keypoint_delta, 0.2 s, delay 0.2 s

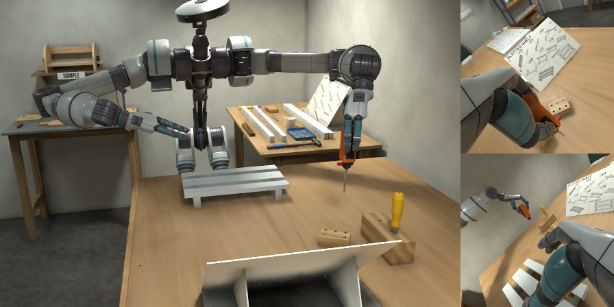R -222 417 1577, 72 43 55, 61 0 -79, 119, tips 21 -14 152, 30 129 154, 6 130 155. L 364 416 1327, -3 100 4, 26 -3 97, 32, tips 37 -32 153, 28 -88 155, 5 -80 153. Base. Camera 1496, -1 31 95, 100 3 0

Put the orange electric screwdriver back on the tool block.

R500501500500499501500499500t500500500i500499500m500500500 L554500423493501483510499510t499463486i501530490m501510496 B500500500
